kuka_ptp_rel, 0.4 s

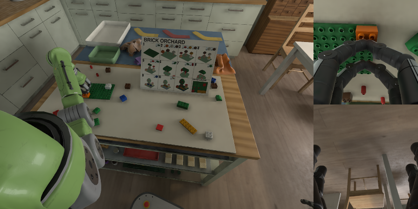R joints 52 -14 40 91 123 136 67, 305 -529 823, 3 -20 -98, 99 12 0, 126, tips 18 -74 147, 18 74 147, -18 74 147, -18 -74 147. L joints 50 35 31 45 50 -125 -76, 488 645 913, 20 7 -98, -32 95 0, 0, tips 18 5 146, 18 -3 145, -18 -5 147, -18 5 145. Torso joints 673. Base. Head 23 51. Camera 100 26 1514, 58 24 -78, 38 -92 0

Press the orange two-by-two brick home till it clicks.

R: PTP_REL {A1 0.45, A2 0.02, A3 -0.09, A4 0.01, A5 0.36, A6 -0.16, A7 -0.22}
L: PTP_REL {A1 -0.07, A2 -2.68, A3 6.38, A4 0.94, A5 3.13, A6 -5.64, A7 7.07}
L: SET_thumb({thumb_x -0.2, thumb_y 4.4, thumb_z 1.7})
L: SET_index({index_x 0.0, index_y -6.0, index_z 2.1})
L: SET_middle({middle_x 0.0, middle_y -4.3, middle_z 1.0})
L: SET_ring({ring_x 0.0, ring_y 4.9, ring_z 2.0})
